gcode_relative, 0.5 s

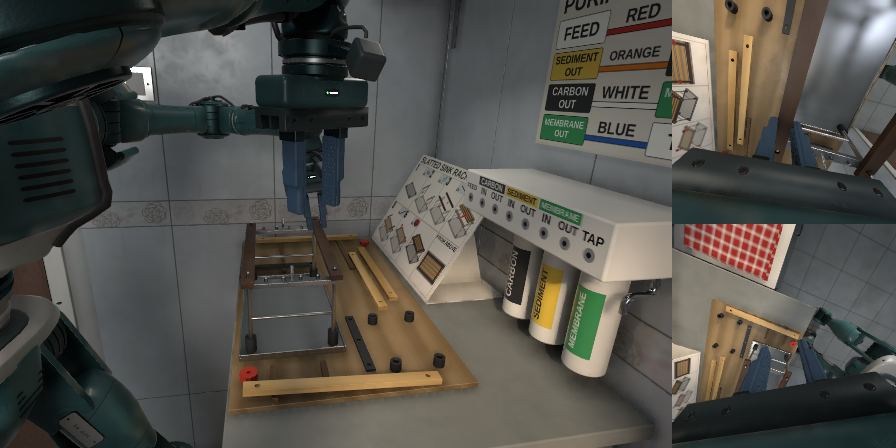R 421 -110 326, 1 0 -100, -78 -63 -1, 38. L 448 293 169, 13 4 -99, -99 -7 -14, 19. Base. Camera 398 -526 432, 11 95 -31, 99 -10 3

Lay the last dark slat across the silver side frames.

T2 G91 G1 X-0.2 Y-0.3 Z-11.2 A0.1 B-0.2 C0.1 S0.0
